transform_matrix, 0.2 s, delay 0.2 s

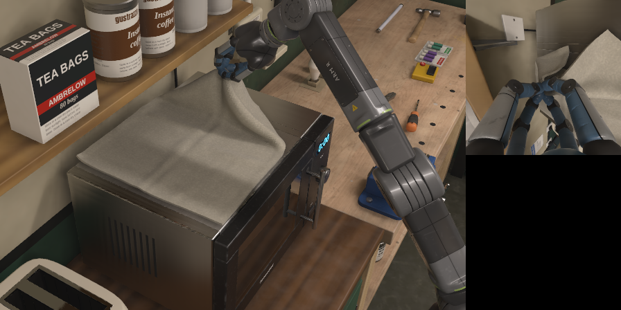R 419 -476 435, 48 -50 -72, 16 86 -49, 2, tips 0 -8 143, 10 -4 144, -4 9 144, -7 -1 143. Camera 702 626 1093, -21 -76 -62, -97 25 3
matrix: -0.864 0.156 0.479 0.419 -0.124 0.856 -0.503 -0.476 -0.489 -0.493 -0.720 0.435; gripper: 0.002; thumb: 0.000 -0.008 0.143; index: 0.010 -0.004 0.144; middle: -0.004 0.009 0.144; ring: -0.007 -0.001 0.143

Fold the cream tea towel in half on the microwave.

matrix: -0.821 0.078 0.566 0.493 -0.241 0.851 -0.467 -0.400 -0.518 -0.519 -0.679 0.442; gripper: 0.000; thumb: 0.000 -0.002 0.139; index: -0.004 0.000 0.136; middle: 0.000 -0.006 0.135; ring: 0.005 0.000 0.136
